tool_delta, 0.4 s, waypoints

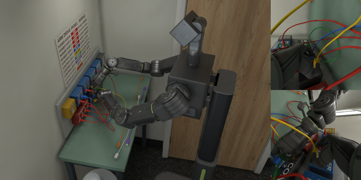R -267 931 1267, -65 75 12, -15 2 -99, 6, tips 15 26 90, 15 51 92, 5 38 53, -9 36 47, -18 35 43. L -262 1051 1279, -65 75 15, -24 -1 -97, 6, tips 15 -25 91, 16 -50 92, 5 -38 52, -9 -36 47, -18 -35 43. Base. Camera 1975, 0 60 80, 100 0 0

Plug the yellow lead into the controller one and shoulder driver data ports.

R495500505502501501494t501508497i501493497m500500500r500499501l500500500 L495500505499500498494t501490496i501509495m500500500r500501500l501501500 B500500500
